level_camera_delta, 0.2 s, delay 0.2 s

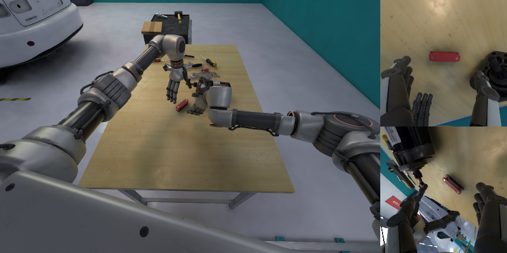R 30 476 547, -31 65 70, -22 66 -71, 125, tips 0 -72 145, 23 72 147, 0 71 146, -23 72 147. L -49 495 622, 7 100 -6, 66 0 75, 126, tips 0 74 145, 23 -72 147, 0 -73 147, -23 -72 147. Base. Camera 1353, 0 79 62, 100 0 0

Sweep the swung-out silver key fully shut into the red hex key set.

R500499500500500500501t500496499i500502500m500503500r500502500 L500485501500500500500t500502500i500498500m500499500r500498500
